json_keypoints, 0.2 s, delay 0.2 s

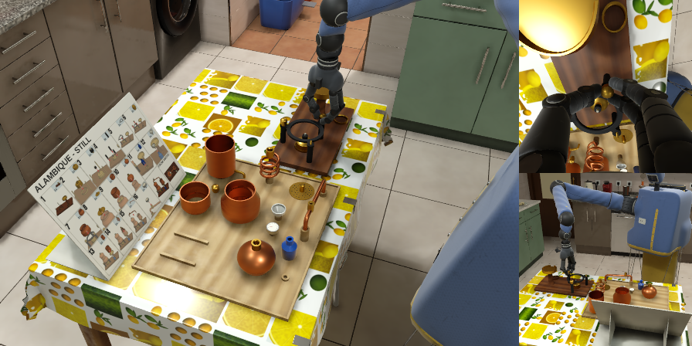R 751 -272 110, 0 1 -100, -99 -15 0, 9, tips 0 -17 177, 15 15 178, -15 15 178. Base. Camera -27 792 1046, 52 -53 -67, -71 -71 0
{"arm": {"points": [750.9, -272.5, 230.2, 764.9, -269.7, 110.2, 736.6, -274.1, 110.3], "thumb": [0.0, -16.5, 176.6], "index": [15.2, 14.7, 177.6], "middle": [-15.2, 14.6, 177.7]}, "base": [0.0, 0.0, 0.000]}

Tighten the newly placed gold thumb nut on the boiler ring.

{"arm": {"points": [749.9, -273.6, 230.5, 758.8, -277.2, 110.4, 740.5, -269.0, 110.5], "thumb": [0.0, -4.5, 171.5], "index": [15.2, 7.4, 174.6], "middle": [-15.2, 7.2, 175.0]}, "base": [-0.1, 0.0, 0.000]}
